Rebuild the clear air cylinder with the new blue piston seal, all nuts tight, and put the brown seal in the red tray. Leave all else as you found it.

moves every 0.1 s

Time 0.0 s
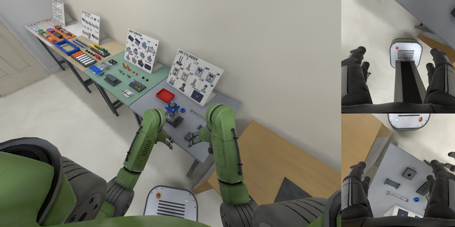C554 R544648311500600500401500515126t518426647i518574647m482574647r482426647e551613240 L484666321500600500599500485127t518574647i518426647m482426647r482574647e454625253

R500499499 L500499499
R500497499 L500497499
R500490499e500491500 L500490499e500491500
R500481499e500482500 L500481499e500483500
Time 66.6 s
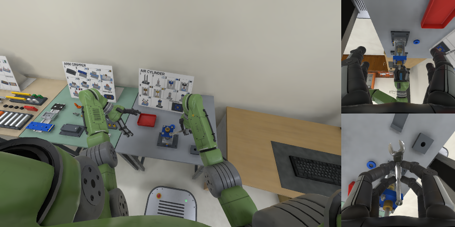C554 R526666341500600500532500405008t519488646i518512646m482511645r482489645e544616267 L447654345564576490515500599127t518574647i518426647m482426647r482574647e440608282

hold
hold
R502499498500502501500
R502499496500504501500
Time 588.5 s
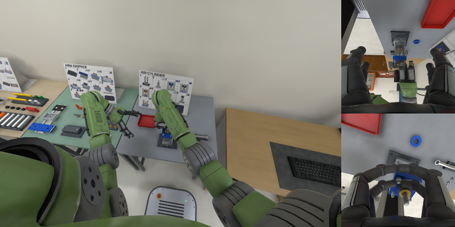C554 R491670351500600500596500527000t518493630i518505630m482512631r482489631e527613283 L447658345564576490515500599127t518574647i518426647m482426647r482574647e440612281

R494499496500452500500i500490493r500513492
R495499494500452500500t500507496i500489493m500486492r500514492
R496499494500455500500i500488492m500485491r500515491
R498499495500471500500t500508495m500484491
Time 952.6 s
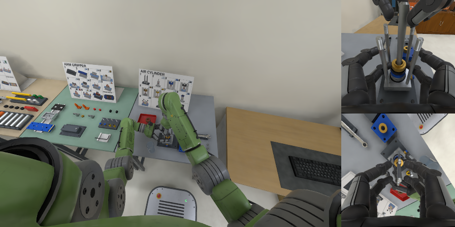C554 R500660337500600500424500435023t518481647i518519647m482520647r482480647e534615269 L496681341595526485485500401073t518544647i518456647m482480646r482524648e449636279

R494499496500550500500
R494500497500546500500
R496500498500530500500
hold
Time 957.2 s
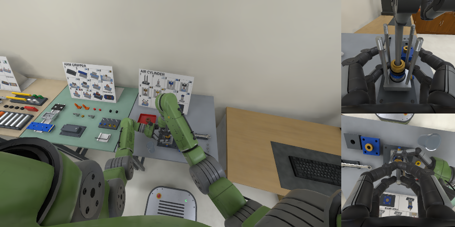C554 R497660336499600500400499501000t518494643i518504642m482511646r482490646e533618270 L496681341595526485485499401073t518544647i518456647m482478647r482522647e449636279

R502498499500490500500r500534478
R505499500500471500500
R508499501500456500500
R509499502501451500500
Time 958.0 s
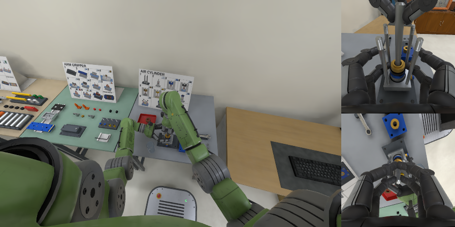C554 R501660338500600499451499413000t518494643i518504642m482511646r482490646e535613271 L496681341595526485485499401073t518544647i518456647m482478646r482522647e449636279

R503499506501450500500
R502498506501450500500
R500498506501450500500
R498498506500450500500
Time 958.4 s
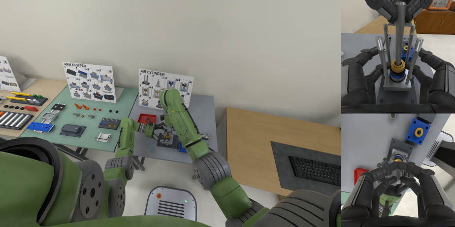C554 R501660341500600500520500402000t518494643i518504642m482511646r482490646e534609272 L496681341595526485485499401073t518544647i518456647m482478646r482522647e449636279

R497499506500450501500
R496498505501450501500
R496498504501450501500
R495498503501450500500
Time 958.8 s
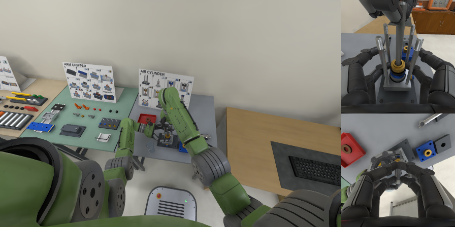C554 R499660344500600500585500447000t518494643i518504642m482511646r482490646e533605274 L496681341595526485485499401073t518544647i518456647m482478646r482522647e449636279

R496498501500461500500
R498499500500480500500
L500500499
hold
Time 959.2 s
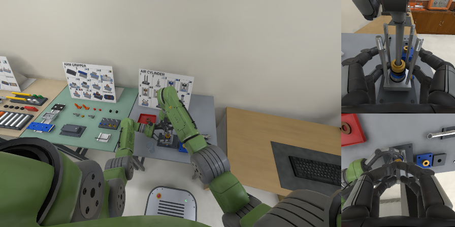C554 R498660345500600500596500471000t518494643i518504642m482511646r482490646e532603276 L496681341595526485485499401073t518544647i518456647m482478646r482522647e449636279

hold
Rt500515491i500478486m500469481r500531481
R501498498500503500500t500504497i500492495m500483491r500516491
R503498497500519500500t500491502i500509503m500502499r500498499
R506498496500538500500t500487503i500516504m500509501r500491501
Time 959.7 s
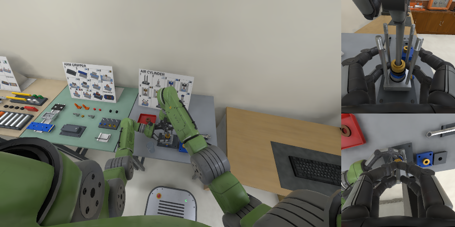C554 R498660345500600500594500467000t518493643i518504642m482511646r482489646e532604275 L496681341595526485485499401073t518544647i518456647m482478646r482522647e449636279

R507499495500548500500m500510501r500491501
R507500493500550500500r500492501
R505500492500550500500m500503501r500497501
R504499492500550500500
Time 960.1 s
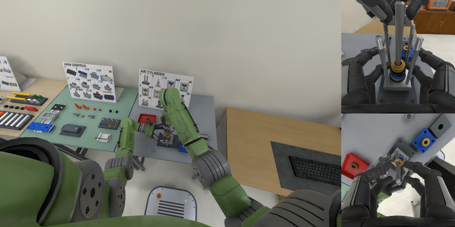C554 R501659343500600500553500415022t518481646i518519646m482520647r482480646e534608273 L496681341595526485485499401073t518544647i518456647m482478646r482522647e449636279

R502500491499549500500m500499500r500501500
R501500491500549500500
R500500491500550500500
R499499491500550500500
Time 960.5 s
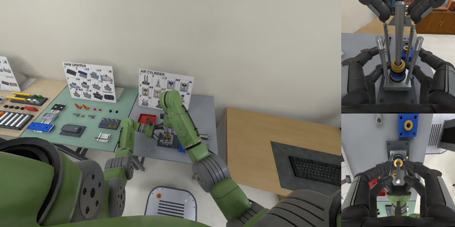C554 R501660339500600500476500403023t518480646i518519646m482520647r482480647e535613271 L496681341595526485485499401073t518544647i518456647m482478646r482522647e449636279

R497499492499550500500
R496500493499550500500
R495500494500549500500
R494500495500549500500
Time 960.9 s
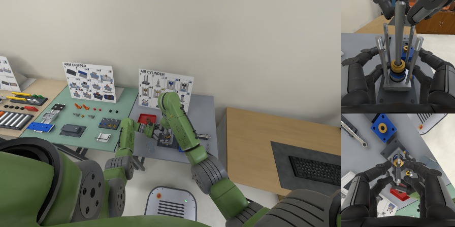C554 R499660337500600500418500442023t518480646i518519646m482520647r482480647e534617270 L496681341595526485485499401073t518544647i518456647m482478646r482522647e449636279

R494499496500550500500
R494499497500547501500
R496500498500530501500
hold
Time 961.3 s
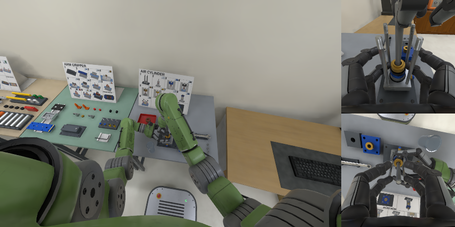C554 R497660336499600500400499500023t518480646i518519646m482520647r482480647e533620271 L496681341595526485485499401073t518544647i518456647m482478646r482522647e449636279

hold
hold
Rt500505500i500496500m500495500r500505500
R501499499500500500500
Rt500505500i500496500m500495500r500505500
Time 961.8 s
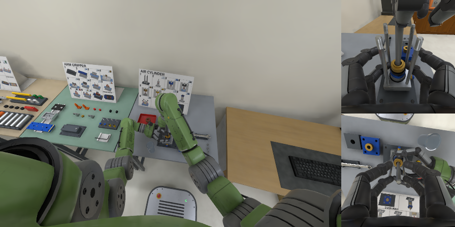C554 R497660336499600500400499501017t518484646i518517646m482517647r482483647e532620271 L496681341595526485485499401073t518544647i518456647m482478646r482522647e449636279

Rt500505500i500496500m500494500r500505500
Rt500504500i500496500r500505500
Ri500496500
Rt500502499i500496499m500494498r500505498
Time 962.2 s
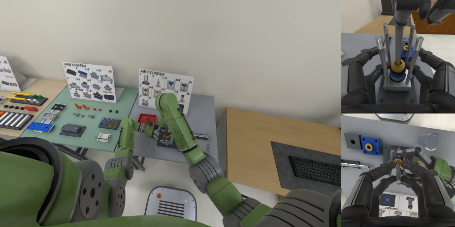C554 R497660336499600500400499501009t518489646i518513646m482513647r482487647e532620271 L496681341595526485485499401073t518544647i518456647m482478646r482522647e449636279

Rt500509496i500487494m500483492r500515493
Rt500516492i500478488m500474486r500524487
Ri500480489m500474486r500525487
Ri500485492m500475487r500523487
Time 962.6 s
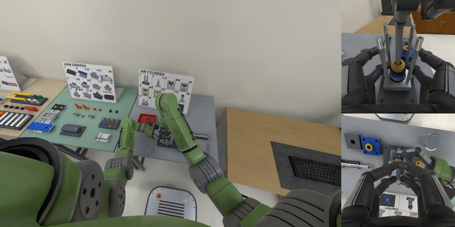C554 R497660336499600500400499501000t518495644i518505643m482511646r482489646e532620271 L496681341595526485485499401073t518544647i518456647m482478646r482522647e449636279

Rt500510495m500476488r500523488
R502499499500489500500t500509495i500486493m500477488r500522489
R505499499500470500500i500487493
R508498500500456500500
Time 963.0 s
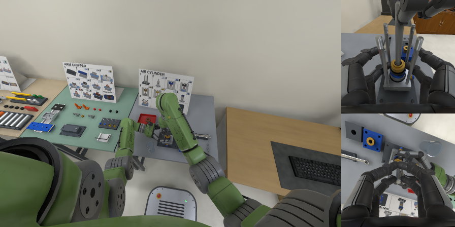C554 R498660336500600499403499474000t518495644i518505643m482511646r482489646e533619271 L496681341595526485485499401073t518544647i518456647m482478646r482522647e449636279

R508498502501451500500
R507499503501450500500t500510495i500486493m500476488r500522489
R507499504501450500500i500485492m500476487r500523488
R506499505500451500500
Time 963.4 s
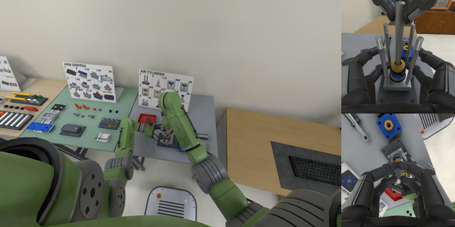C554 R501660338500600500444500417000t518495644i518505643m482511646r482489646e534616271 L496681341595526485485499401073t518544647i518456647m482478646r482522647e449636279

R504499505500450500500
R503499506501450500500i500486493m500476488
R502499506501450500500
R500498506501450500500
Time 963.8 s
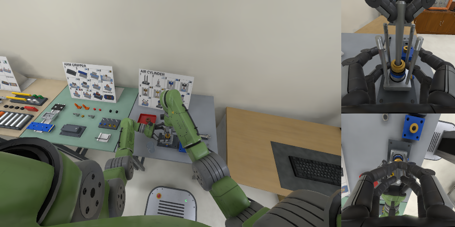C554 R501660341500600500512500401000t518495644i518505643m482511646r482489646e534612272 L496681341595526485485499401073t518544647i518456647m482478646r482522647e449636279

R499498506501450500500
R497498506500450500500m500477488r500522489
R496498506500450500500t500509495
R495498504501450501500
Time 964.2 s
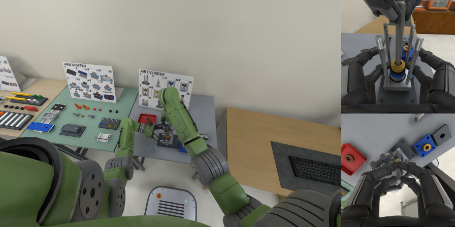C554 R500660344500600500574500433000t518495644i518505643m482511646r482489646e533608275 L496681341595526485485499401073t518544647i518456647m482478646r482522647e449636279

R494499503501450501500
R495499501500461500500t500510495m500476488r500523489e498490503
R498498500500480500500i500485492m500476487r500523488e499492502 Le499497503
hold
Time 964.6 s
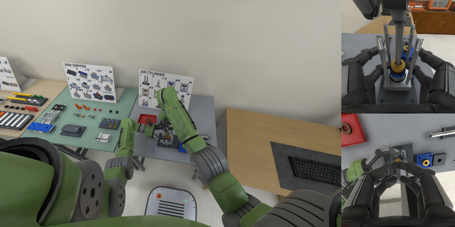C554 R498660345500600500596500471000t518495644i518505643m482511646r482489646e532605276 L496682341595526485485499401073t518544647i518456647m482478646r482522647e449636279

hold
Ri500486493m500476488
Rt500508496i500488494m500479490r500520490
Rt500499499i500498499m500490495r500509495
R502499498500510500500t500490502i500510503m500503500r500496500
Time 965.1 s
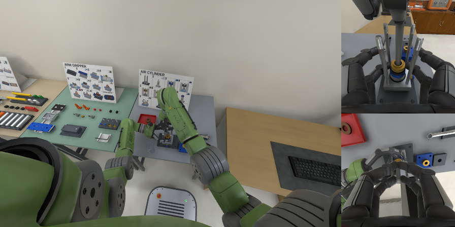C554 R498660345500600500595500470000t518493644i518506643m482511646r482488646e532605275 L496682341595526485485499401073t518544647i518456647m482478646r482522647e449636279

R505499496500529500500t500487503i500514504m500508501r500492501
R507499495500544500500m500509501r500491501
R507500494500549500500
R506500492500550500500t500498500m500503500r500498500
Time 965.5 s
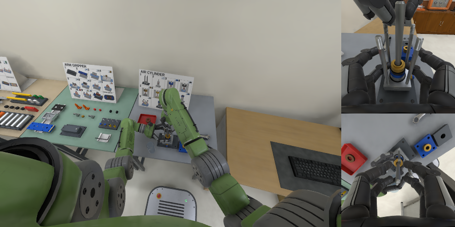C554 R500660343500600500561500421021t518481647i518519647m482520647r482480647e533609274 L496682341595526485485499401073t518544647i518456647m482478646r482522647e449636279

R505500491500550500500
R504500492500550500500
R502500492499549500500
R500499492499549500500
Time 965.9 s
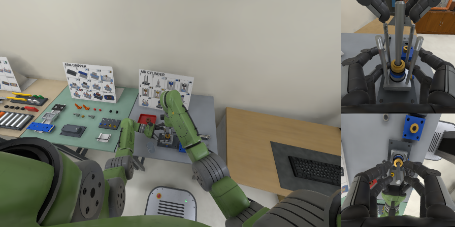C554 R501660340500600500494500400022t518481647i518519647m482520647r482480647e534613272 L496682341595526485485499401073t518544647i518456647m482478646r482522647e449636279

R499499491500550500500
R498499491500550500500
R497500492500550500500
R496500493500550500500
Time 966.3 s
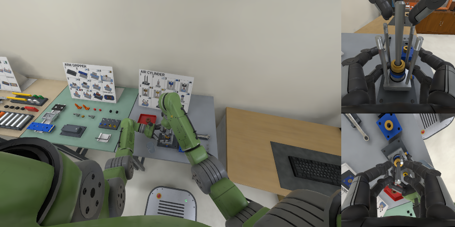C554 R500660337500600500430500429022t518481647i518519647m482520647r482480647e534617270 L496682341595526485485499401073t518544647i518456647m482478646r482522647e449636279

R494500494500550500500
R493499496499549501500
R493499497499549501500
R495499498500539500500
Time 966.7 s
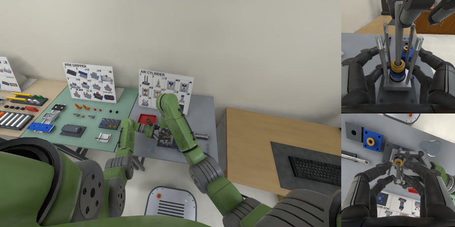C554 R497660336500600500400500491022t518481647i518519647m482520647r482480647e533621271 L496682341595526485485499401073t518544647i518456647m482478646r482522647e449636279

R498499498500520500500
R500499498500506500500
hold
hold
Lm500489500r500511500
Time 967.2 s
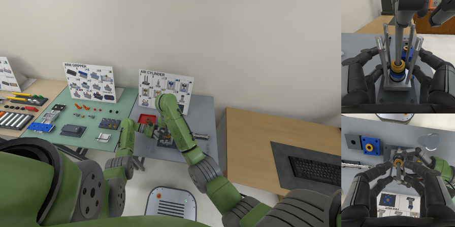C554 R497660336500600500400500502022t518481647i518519647m482520647r482480647e532621271 L496682341595526485485499401073t518544647i518456647m482478646r482522647e449636279

hold
Lm500489499r500511499
Lm500495500r500505500
Lm500501500r500499500
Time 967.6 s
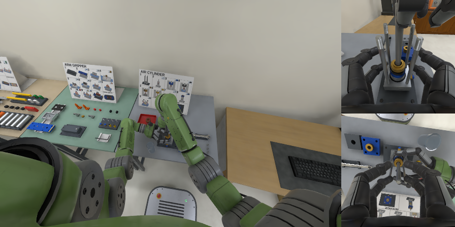C554 R497660336500600500400500501022t518481647i518519647m482520647r482480647e532621271 L496682341595526485485499401073t518544647i518456647m482467646r482533646e449636279

Lm500503501
Lr500497500
hold
hold
L501500498
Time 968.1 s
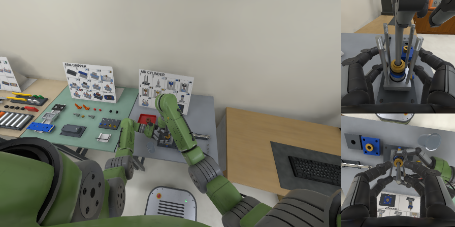C554 R497660336500600500400500501022t518481647i518519647m482520647r482480647e532621271 L496682341595526485485499401073t518544647i518456647m482470647r482530646e449636279

R502500499
L501500499
hold
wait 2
Lm500509500r500491500
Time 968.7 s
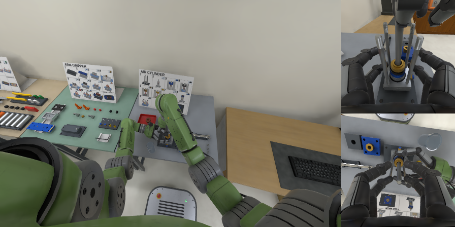C554 R497661336500600500400500501022t518481647i518519647m482520647r482480647e532622271 L496682341595526485485499401073t518544647i518456647m482470647r482530646e449636279

hold
Lm500507500
hold
Lm500503499r500497500
Lm500505499r500495500
Lm500507498r500494500
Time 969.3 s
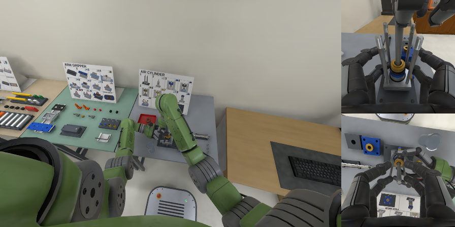C554 R497661336500600500400500501022t518481647i518519647m482520647r482480647e532622271 L496682341595526485485499401073t518544647i518456647m482477647r482522647e449636279

Lm500508498r500493499
Lm500509498r500492498
Lr500491497
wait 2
Rt500505500i500494500m500495500r500505500
hold
Rt500505500i500494500m500495500r500505500
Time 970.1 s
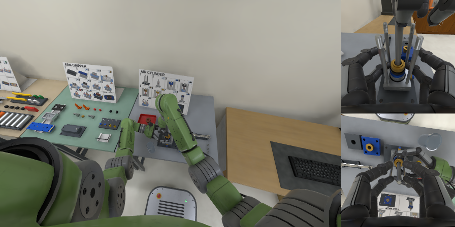C554 R497661336500600500400500501015t518484647i518515647m482517647r482483647e532622271 L496682341595526485485499401073t518544647i518456647m482478647r482522647e449636279

Rt500505500i500495500m500494500r500505500
Rt500503499i500495498m500495498r500504498
Rt500512495i500482492m500482492r500517492
Rt500520489i500470482m500469482r500530483
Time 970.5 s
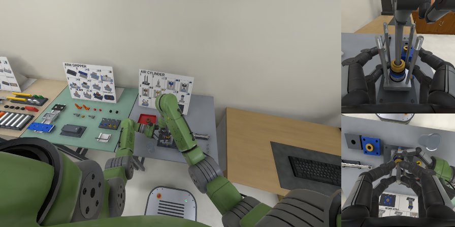C554 R497661336500600500400500501001t518490645i518507645m482512646r482488645e532622271 L496682341595526485485499401073t518544647i518456647m482478647r482522647e449636279

Rt500524485i500466476m500462474r500537475
Rt500521487i500470479m500463476r500536477
Ri500472480m500464476r500535477
Ri500471480
Rm500464476
Rt500521487r500536477
hold
hold
hold
Rr500535477
hold
Ri500472480
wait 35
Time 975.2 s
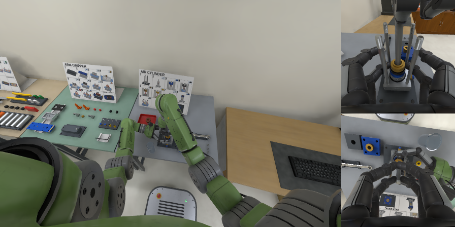C554 R497661336500600500400500501000t518493644i518503643m482511645r482490645e532622271 L496682341595526485485499401073t518544647i518456647m482478647r482522647e449636279

R502498499500489500500
R505498500500470500500
R508498501501456500500
R508498502501451500500
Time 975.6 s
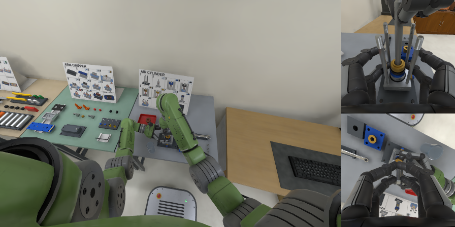C554 R498661336500600499403500474000t518493644i518503643m482511645r482490645e533620271 L496682341595526485485499401073t518544647i518456647m482478647r482522647e449636279

R507498503500450500500
R506498504500450500500
R506499505501450500500
R504499505501450501500
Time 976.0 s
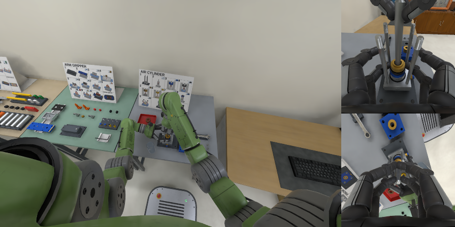C554 R501661338500600500452500412000t518493644i518503643m482511645r482490645e534617271 L496682341595526485485499401073t518544647i518456647m482478647r482522647e449636279

R503498506500450501500
R502498506500450500500
R500498506501450500500 L500500499
R498498506501450500500
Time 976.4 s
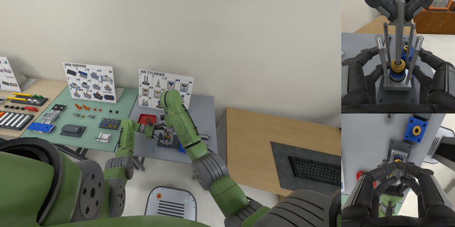C554 R501661341500600500521500402000t518493644i518503643m482511645r482490645e534613273 L496682341595526485485499401073t518544647i518456647m482478647r482522647e449636279

R498498506501450500500
R497498505500450500500
R496498504500450501500
R494499503500450501500
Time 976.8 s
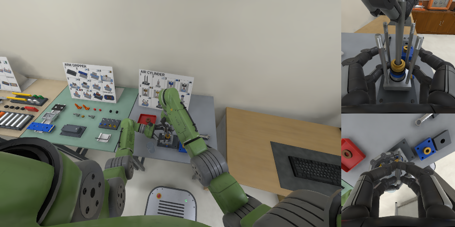C554 R500661344501600500574499433000t518493644i518503643m482511645r482490645e533609275 L496682341595526485485499401073t518544647i518456647m482478647r482522647e449636279

R495498502501461500500e498486502 Le500501502
R498498500501480500500
hold
hold
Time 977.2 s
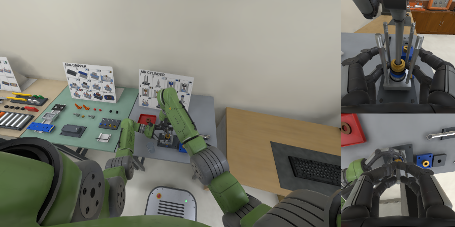C554 R498661345500600501596500472000t518493644i518503643m482511645r482490645e532606275 L496682341595526485485499401073t518544647i518456647m482478647r482522647e449637279

Rt500520488m500465477
R501498498500503500500t500513492i500481488m500473484r500526485
R503498497499520500500t500499499i500500499m500492496r500507496
R505498496499538500500t500489503i500515504m500507501r500493502
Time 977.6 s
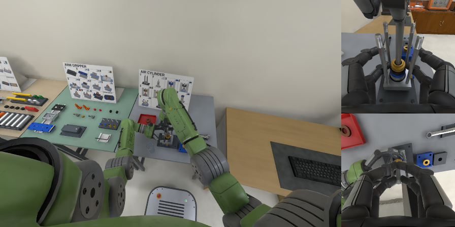C554 R498661345500600501595500468000t518493644i518503643m482511645r482489645e532606275 L496682341595526485485499401073t518544647i518456647m482478647r482522647e449637279

R507498494500548500500t500488503i500516504m500509501r500491502
R507499493500550500500m500510501r500491501
R505500492500550500500m500505501r500494501
R504500492500550500500m500501500r500498500
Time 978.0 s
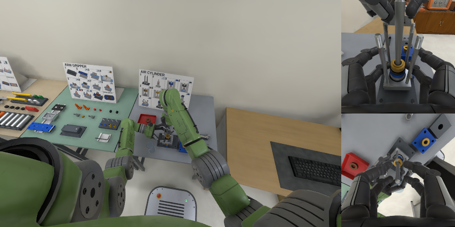C554 R501660343500600500546500411021t518481647i518518646m482520646r482480647e534610273 L496682341595526485485499401073t518544647i518456647m482478647r482522647e449636279

R502500491499550500500r500501500
R501500491499550500500m500499500
R499499492500549500500
R499500492500549500500
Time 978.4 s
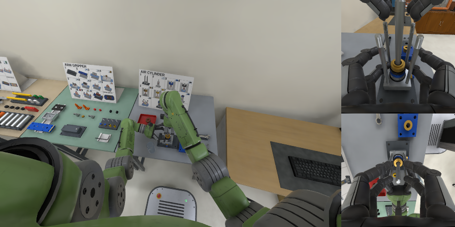C554 R501661340500600500485500401022t518480647i518519647m482520646r482480647e534615271 L496682341595526485485499401073t518544647i518456647m482478647r482522647e449636279

R498500492500550500500
R497500492499550500500
R495499494499550500500
R494499495500550500500
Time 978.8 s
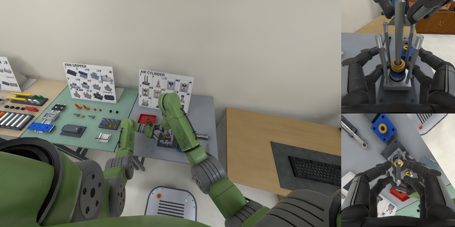C554 R500661337500600500418500442022t518480647i518519647m482520647r482481647e534619271 L496682341595526485485499401073t518544647i518456647m482478647r482522647e449636279

R493500496500550500500
R494500496500546500500
R496499498500530500500
hold
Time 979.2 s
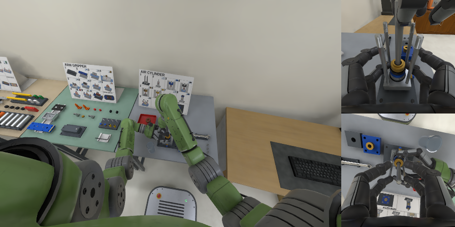C554 R497661336500600500400500500022t518480647i518519647m482520647r482481647e532622271 L496682341595526485485499401073t518544647i518456647m482478647r482522647e449636279

hold
hold
Rt500505500i500495500m500495500r500505500
hold
Rt500505500i500495500m500495500r500505500
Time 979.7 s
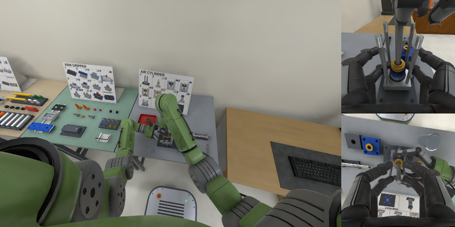C554 R497661336500600500400500501016t518484647i518516647m482516647r482484647e532622271 L496682341595526485485499401073t518544647i518456647m482478647r482522647e449636279

Rt500505500i500495500m500495500r500505500
Rt500503499i500496499m500496499r500504499
Rt500512495i500482492m500482492r500518492
Rt500521488i500470482m500469482r500531482
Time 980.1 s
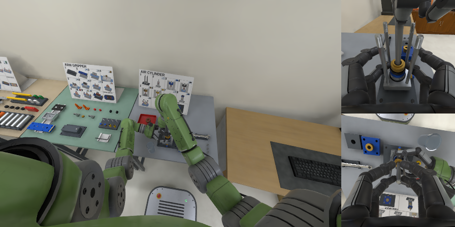C554 R497661336500600500400500501002t518490645i518508645m482513646r482489646e532622271 L496682341595526485485499401073t518544647i518456647m482478647r482522647e449636279

Rt500525485i500466476m500462474r500538474
Rt500521487i500472480m500463476r500536476
Rt500520488i500472481
hold
hold
hold
hold
Rm500464477
Ri500473482r500535477
hold
hold
hold
hold
Rt500519488
hold
hold
Rt500520488i500472481m500464476r500535476
Rm500463476r500536476
hold
hold
hold
hold
Rm500464476
Rr500535476
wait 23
R503499499500490500500
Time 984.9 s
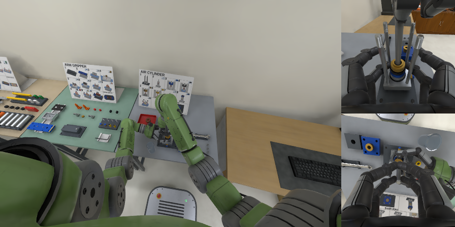C554 R497661336500600500400500501000t518494643i518504642m482511645r482490645e532622271 L496682341595526485485499401073t518544647i518456647m482478647r482522647e449636279

R506498500500471500500
R508498501500456501500
R508498502501451501500m500463476r500536476
R508498503501450500500
